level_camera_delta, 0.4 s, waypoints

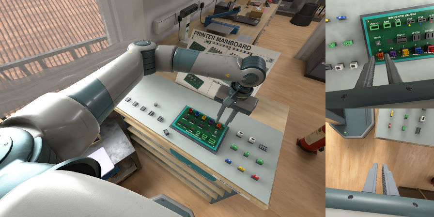R 431 337 31, 0 100 0, 58 0 81, 13. L 253 509 340, 0 100 0, -81 0 58, 27. Base. Camera 1425, 0 78 63, 100 0 0

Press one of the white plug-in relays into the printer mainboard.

R501500500 L623507441500500500499 B500500500
